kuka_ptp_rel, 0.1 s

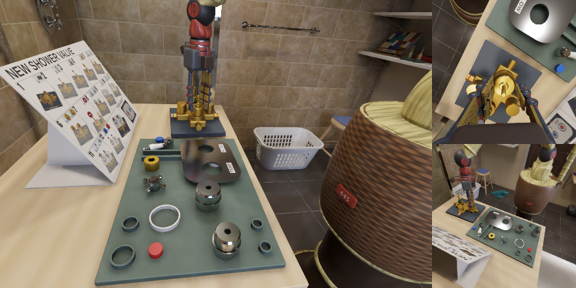R joints 40 28 32 78 0 42 -161, 513 -408 101, 0 0 -100, 86 51 0, 45. Torso joints 258. Camera 631 310 372, -23 -83 -51, -97 22 8

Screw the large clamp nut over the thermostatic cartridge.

PTP_REL {A1 0.00, A2 0.08, A3 0.03, A4 -0.03, A5 0.01, A6 -0.09, A7 2.99}
GRIP(38.8)
